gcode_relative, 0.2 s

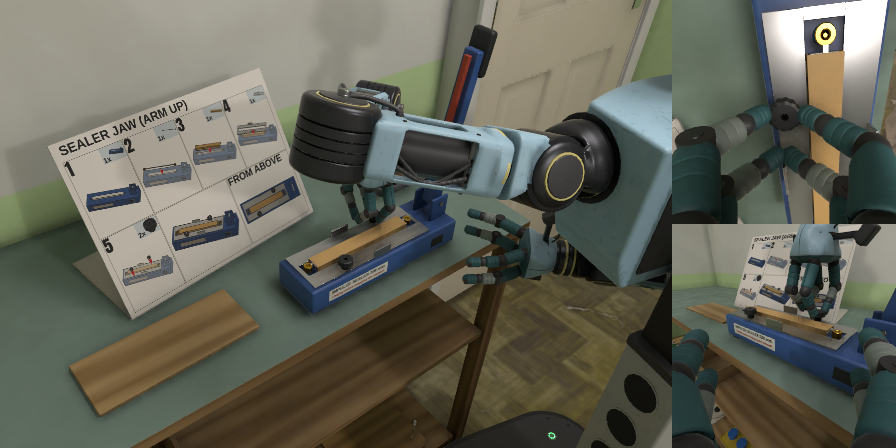R 206 196 93, 56 83 -2, 83 -56 1, 112, tips 19 -66 131, 19 66 131, -19 66 131, -19 -66 131. L 358 325 86, 1 0 -100, -99 -14 -1, 18, tips 19 17 130, 19 -17 131, -19 -6 127, -19 5 127. Base. Camera -430 750 757, 71 -33 -62, -39 -92 4

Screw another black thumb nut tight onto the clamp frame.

T2 G91 G1 X0.0 Y0.0 Z0.0 A0.0 B0.0 C0.0 S3.6
T2 M100 (thumb) 0.1 10.0 4.1
T2 M100 (index) 0.0 -17.0 7.9
T2 M100 (middle) 0.0 -7.3 3.8
T2 M100 (ring) 0.0 8.3 4.0
